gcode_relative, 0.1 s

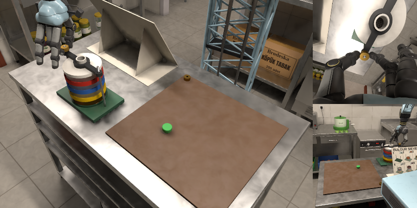R 808 -338 199, 1 0 -100, 98 22 0, 23, tips 0 -25 176, 30 99 175, 0 21 178, -30 99 175. Base. Camera 1326 393 718, -60 -40 -69, -55 84 -1

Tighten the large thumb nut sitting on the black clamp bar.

G91 G1 X0.0 Y0.0 Z0.0 A0.0 B0.0 C-2.9 S8.1
